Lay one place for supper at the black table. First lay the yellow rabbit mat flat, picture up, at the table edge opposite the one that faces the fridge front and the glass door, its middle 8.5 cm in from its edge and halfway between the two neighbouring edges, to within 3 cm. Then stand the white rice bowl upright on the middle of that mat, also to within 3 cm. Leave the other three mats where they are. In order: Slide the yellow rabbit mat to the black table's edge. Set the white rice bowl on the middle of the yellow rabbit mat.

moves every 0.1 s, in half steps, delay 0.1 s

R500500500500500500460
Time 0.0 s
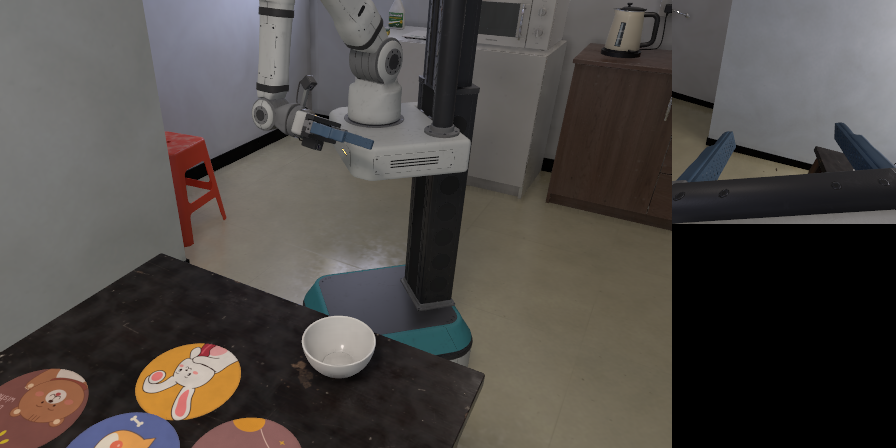C529 R510597505582507443450459424110e478502555

R492504489502504500460
R480512471506508499460
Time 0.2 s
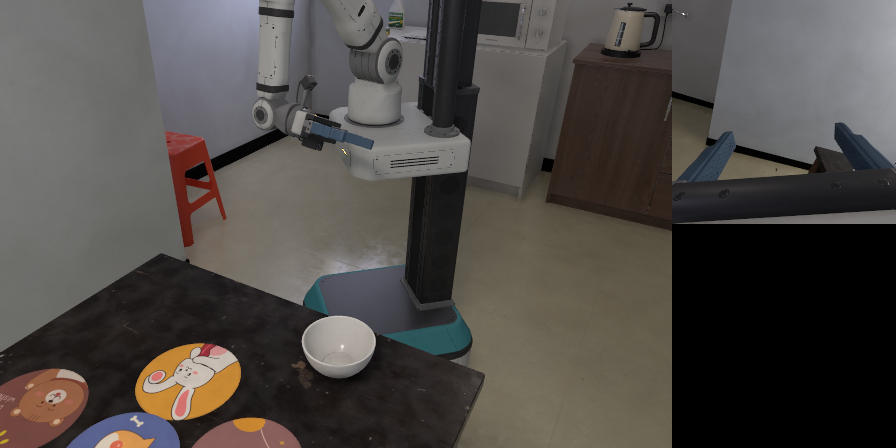C529 R510597504581507442449459424107e478502555

R465524450510514500460
R453532430514518499460
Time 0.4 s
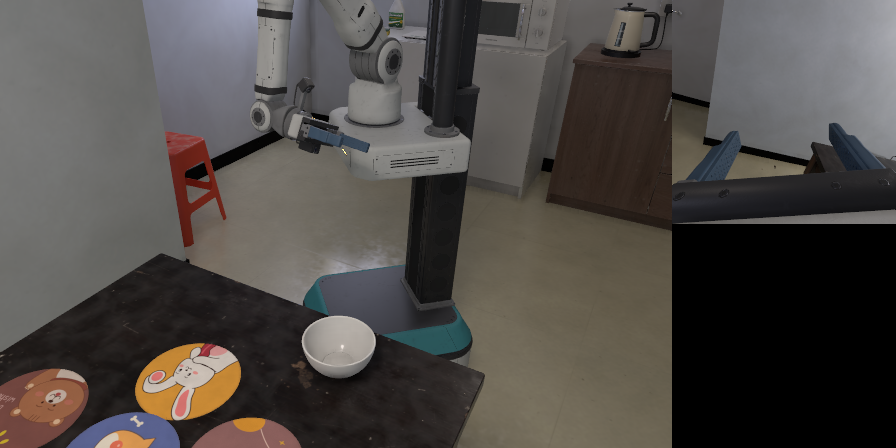C529 R506599499578509439446462425089e477504553

R445536420518522498460
R439538414520524498465
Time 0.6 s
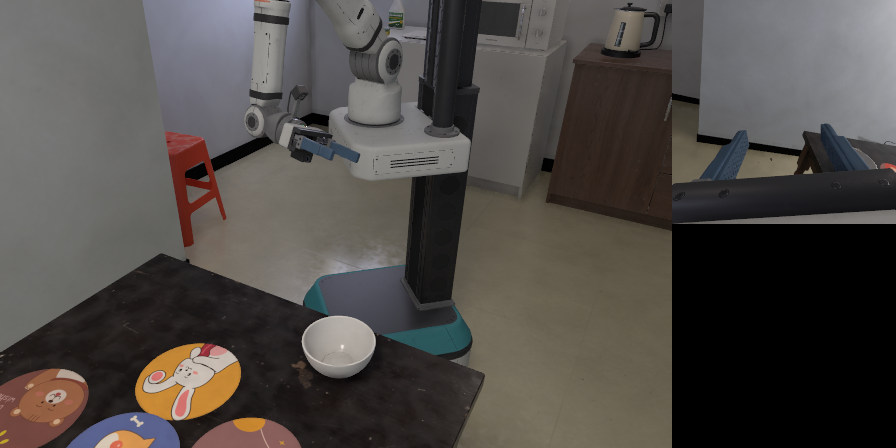C529 R499604488572514432439469428066e476506550

R437540415518526498500
R437542415518526498500
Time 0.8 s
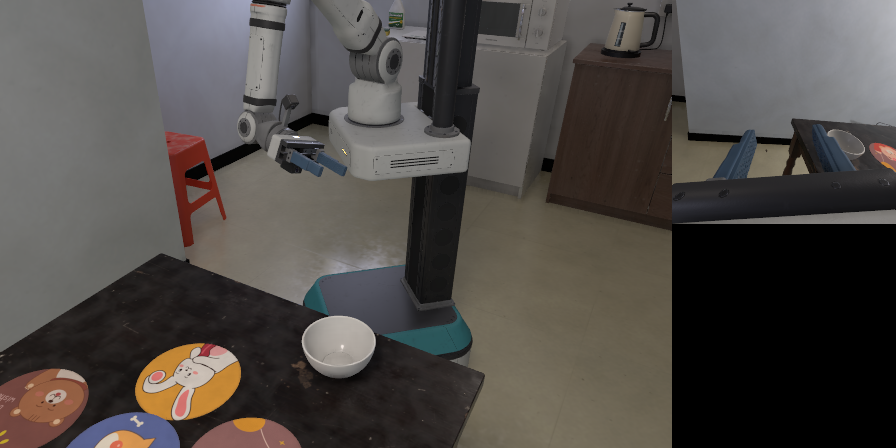C529 R494608482568517429434472430053e475509547

R437542415518526498500
R437540413520526498500
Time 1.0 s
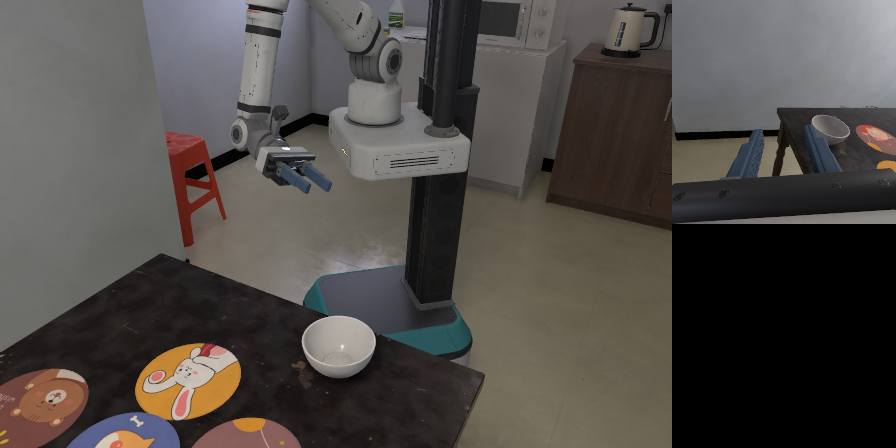C529 R486613470560523423426479436045e474513544

R436540415520528500500
R436540415518528500500
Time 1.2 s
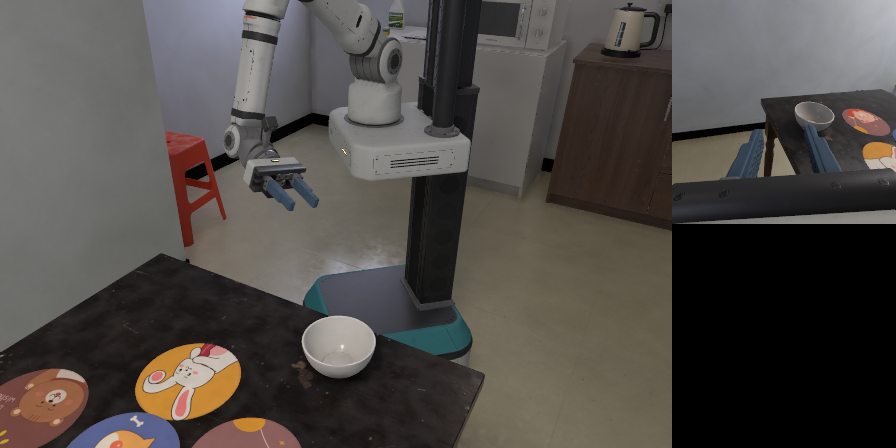C529 R481617463554527420422483441045e474516541

R437540415518526498500
R436540415520526498500
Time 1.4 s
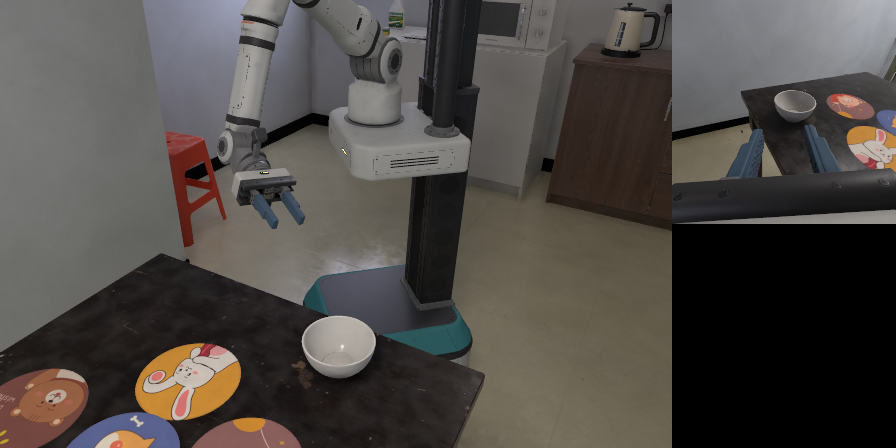C529 R474621454547532418416487447045e474520538

R436542417520526498500
R438542417518526500500
